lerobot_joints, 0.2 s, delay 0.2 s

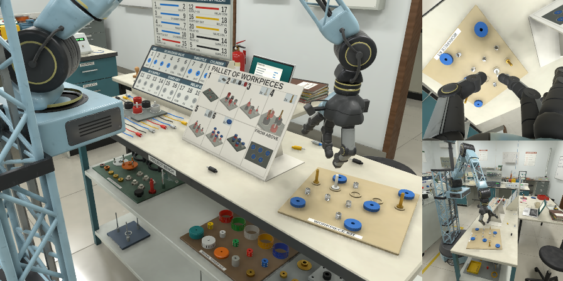R joints 43 43 -5 97 12 41 -107, 553 -489 132, 4 7 -100, 62 78 7, 24, tips 0 -25 176, 30 124 157, 0 22 178, -30 124 157. Torso joints 583. Base. Camera -309 -841 566, 68 62 -41, 67 -74 -1
{"j1.pos": 42.6, "j2.pos": 43.4, "j3.pos": -5.3, "j4.pos": 97.2, "j5.pos": 11.9, "j6.pos": 41.3, "j7.pos": -107.3, "grip.pos": 15, "thumb_x.pos": 0.0, "thumb_y.pos": -24.7, "thumb_z.pos": 175.6, "index_x.pos": 30.3, "index_y.pos": 124.4, "index_z.pos": 157.1, "middle_x.pos": 0.0, "middle_y.pos": 22.1, "middle_z.pos": 177.8, "ring_x.pos": -30.3, "ring_y.pos": 124.1, "ring_z.pos": 157.2, "t1.pos": 582.7, "forward.pos": 0.0, "left.pos": 0.0, "turn_left.pos": 0.0}

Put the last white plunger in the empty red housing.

{"j1.pos": 40.8, "j2.pos": 49.1, "j3.pos": -5.0, "j4.pos": 92.4, "j5.pos": 12.4, "j6.pos": 39.4, "j7.pos": -103.8, "grip.pos": 16, "thumb_x.pos": 0.0, "thumb_y.pos": -24.8, "thumb_z.pos": 175.6, "index_x.pos": 30.3, "index_y.pos": 124.4, "index_z.pos": 157.0, "middle_x.pos": 0.0, "middle_y.pos": 21.8, "middle_z.pos": 177.8, "ring_x.pos": -30.3, "ring_y.pos": 124.0, "ring_z.pos": 157.3, "t1.pos": 582.8, "forward.pos": 0.2, "left.pos": 0.0, "turn_left.pos": 0.0}
